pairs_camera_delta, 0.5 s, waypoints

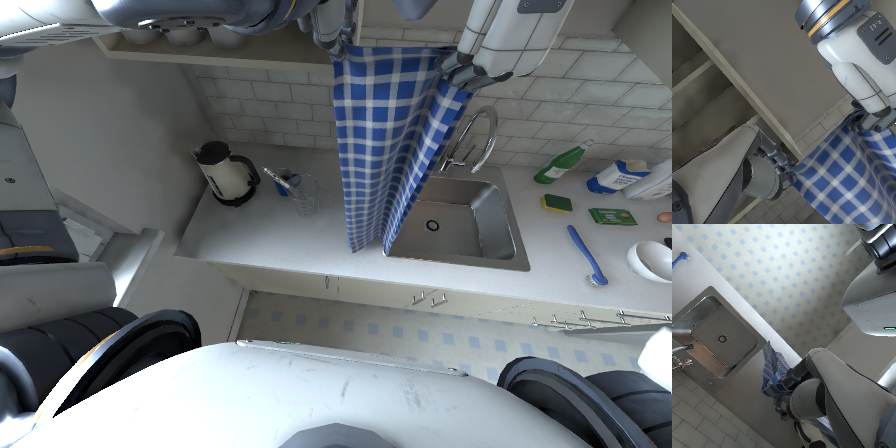R 166 -198 274, -1 -30 95, 2 95 30, 0, tips 14 39 125, 22 49 125, 3 47 126, -13 47 122, -27 49 109. L 5 -217 263, 17 -4 98, -28 96 9, 0, tips 17 -35 125, 23 -49 125, 4 -47 126, -13 -47 122, -28 -49 109. Head 7 61. Camera 1706, 0 -48 -88

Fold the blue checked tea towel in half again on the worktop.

R: position x=+0 y=+0 z=+1 thumb thumb_x=+4 thumb_y=+28 thumb_z=-13 index index_x=-3 index_y=-16 index_z=-7 middle middle_x=+1 middle_y=-7 middle_z=-4 ring ring_x=+0 ring_y=+0 ring_z=+0 little little_x=+0 little_y=+0 little_z=+0 | L: position x=+0 y=+1 z=+0 thumb thumb_x=+1 thumb_y=-25 thumb_z=-10 index index_x=-3 index_y=+13 index_z=-5 middle middle_x=+0 middle_y=+6 middle_z=-4 ring ring_x=+0 ring_y=+0 ring_z=+0 little little_x=+0 little_y=+0 little_z=+0
